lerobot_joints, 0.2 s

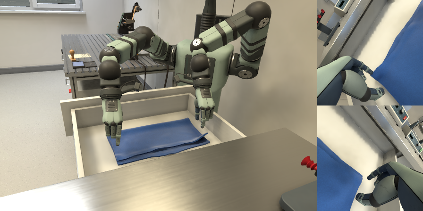R joints 120 -4 -10 46 -36 -34 0, 694 -109 831, -1 0 -100, 84 54 0, 24, tips 13 14 104, 13 65 105, 6 37 62, -9 34 56. L joints 145 3 50 110 66 -13 36, 488 97 831, 0 0 -100, -84 -55 1, 24, tips 13 -14 104, 13 -65 105, 5 -37 62, -9 -34 56. Torso joints 508. Camera 1155 200 1221, -83 -32 -45, -38 92 4
{"right_j1.pos": 120.3, "right_j2.pos": -4.0, "right_j3.pos": -9.9, "right_j4.pos": 46.5, "right_j5.pos": -35.6, "right_j6.pos": -34.3, "right_j7.pos": -0.4, "right_grip.pos": 30, "right_thumb_x.pos": 12.8, "right_thumb_y.pos": 13.8, "right_thumb_z.pos": 104.4, "right_index_x.pos": 12.7, "right_index_y.pos": 64.8, "right_index_z.pos": 105.5, "right_middle_x.pos": 5.6, "right_middle_y.pos": 36.7, "right_middle_z.pos": 62.2, "right_ring_x.pos": -8.7, "right_ring_y.pos": 33.6, "right_ring_z.pos": 55.6, "left_j1.pos": 144.6, "left_j2.pos": 2.6, "left_j3.pos": 50.0, "left_j4.pos": 109.5, "left_j5.pos": 65.8, "left_j6.pos": -13.1, "left_j7.pos": 36.3, "left_grip.pos": 30, "left_thumb_x.pos": 12.6, "left_thumb_y.pos": -13.8, "left_thumb_z.pos": 104.4, "left_index_x.pos": 12.6, "left_index_y.pos": -64.5, "left_index_z.pos": 105.4, "left_middle_x.pos": 5.5, "left_middle_y.pos": -36.6, "left_middle_z.pos": 62.0, "left_ring_x.pos": -8.6, "left_ring_y.pos": -33.7, "left_ring_z.pos": 55.6, "t1.pos": 508.1}

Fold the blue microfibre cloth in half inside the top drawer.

{"right_j1.pos": 120.4, "right_j2.pos": -3.8, "right_j3.pos": -9.8, "right_j4.pos": 46.3, "right_j5.pos": -35.7, "right_j6.pos": -34.6, "right_j7.pos": -0.3, "right_grip.pos": 30, "right_thumb_x.pos": 12.9, "right_thumb_y.pos": 13.2, "right_thumb_z.pos": 104.4, "right_index_x.pos": 12.6, "right_index_y.pos": 64.8, "right_index_z.pos": 105.5, "right_middle_x.pos": 5.6, "right_middle_y.pos": 36.7, "right_middle_z.pos": 62.3, "right_ring_x.pos": -8.7, "right_ring_y.pos": 33.6, "right_ring_z.pos": 55.7, "left_j1.pos": 144.6, "left_j2.pos": 2.6, "left_j3.pos": 49.9, "left_j4.pos": 109.2, "left_j5.pos": 65.8, "left_j6.pos": -13.3, "left_j7.pos": 35.9, "left_grip.pos": 30, "left_thumb_x.pos": 12.6, "left_thumb_y.pos": -13.8, "left_thumb_z.pos": 104.4, "left_index_x.pos": 12.4, "left_index_y.pos": -64.2, "left_index_z.pos": 105.7, "left_middle_x.pos": 5.5, "left_middle_y.pos": -36.6, "left_middle_z.pos": 62.2, "left_ring_x.pos": -8.7, "left_ring_y.pos": -33.3, "left_ring_z.pos": 55.9, "t1.pos": 508.0}
